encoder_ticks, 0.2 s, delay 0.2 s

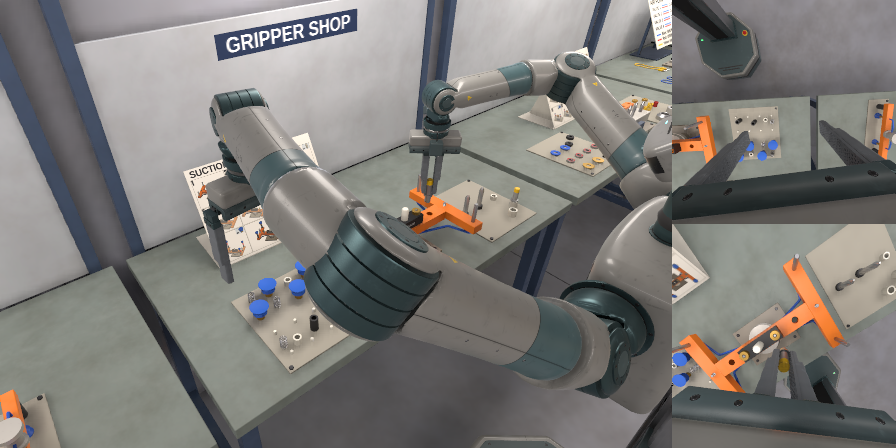R joints 117 28 -108 95 -67 84 110, 612 -127 224, 0 0 -100, -73 -68 0, 17. L joints -23 132 31 88 128 -92 18, 544 472 376, 0 0 -100, 0 100 0, 128. Torso joints 680. Base. Camera 9 785 887, 59 -55 -59, -69 -73 -2
3376,2365,824,3132,1284,3004,3298,17,1789,3545,2397,3045,3499,998,2253,128,680,0,0,2048

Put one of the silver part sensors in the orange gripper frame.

3349,2197,839,2968,1309,3003,3295,0,1789,3546,2398,3044,3500,997,2253,128,679,0,0,2048
